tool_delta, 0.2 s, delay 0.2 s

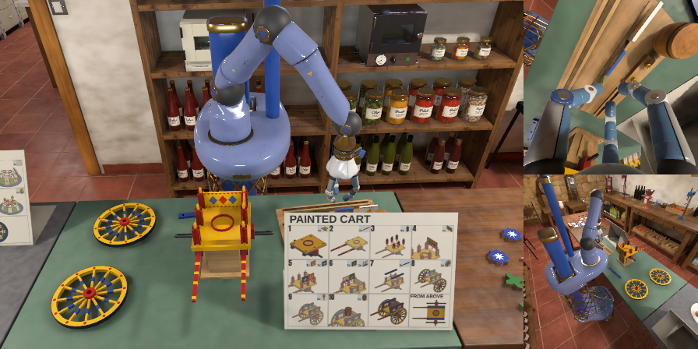R 220 808 967, -1 100 0, 22 0 -98, 26, tips 0 -21 147, 18 11 147, -18 10 147. Base. Camera 937, -1 60 80, 100 2 0

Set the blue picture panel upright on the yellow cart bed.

R528494541500501511501t500500500i500500500m500500500 B500500500
